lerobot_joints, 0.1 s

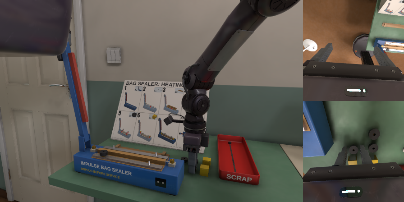R joints 80 45 -123 86 -50 -5 43, 454 -280 18, 0 0 -100, 100 -2 0, 33. L joints 139 44 -132 97 -82 32 133, 494 288 402, 0 0 -100, 0 -100 0, 110. Torso joints 837. Base. Camera -130 -349 341, 92 33 -18, 34 -94 0
{"right_j1.pos": 80.1, "right_j2.pos": 45.2, "right_j3.pos": -122.8, "right_j4.pos": 86.5, "right_j5.pos": -49.7, "right_j6.pos": -4.8, "right_j7.pos": 42.6, "right_grip.pos": 30, "left_j1.pos": 139.0, "left_j2.pos": 44.0, "left_j3.pos": -132.1, "left_j4.pos": 97.3, "left_j5.pos": -81.8, "left_j6.pos": 32.1, "left_j7.pos": 132.9, "left_grip.pos": 100, "t1.pos": 837.0, "forward.pos": 0.0, "left.pos": 0.0, "turn_left.pos": 0.0}

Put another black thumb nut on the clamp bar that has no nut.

{"right_j1.pos": 80.1, "right_j2.pos": 45.5, "right_j3.pos": -122.7, "right_j4.pos": 86.7, "right_j5.pos": -49.3, "right_j6.pos": -4.9, "right_j7.pos": 42.4, "right_grip.pos": 27, "left_j1.pos": 139.0, "left_j2.pos": 44.0, "left_j3.pos": -132.1, "left_j4.pos": 97.3, "left_j5.pos": -81.8, "left_j6.pos": 32.1, "left_j7.pos": 132.9, "left_grip.pos": 100, "t1.pos": 837.0, "forward.pos": 0.2, "left.pos": -0.1, "turn_left.pos": 0.0}
